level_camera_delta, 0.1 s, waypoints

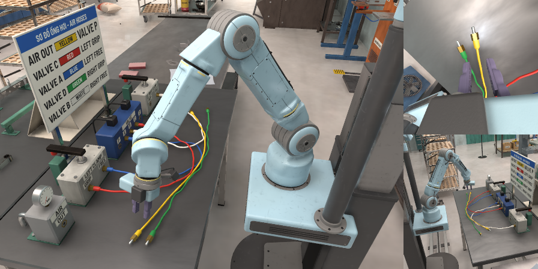R -151 614 512, -13 96 -23, -86 0 51, 26. Base. Camera 692, 0 58 82, 100 0 0

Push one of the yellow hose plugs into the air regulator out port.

R488539486500500500500 B500500500
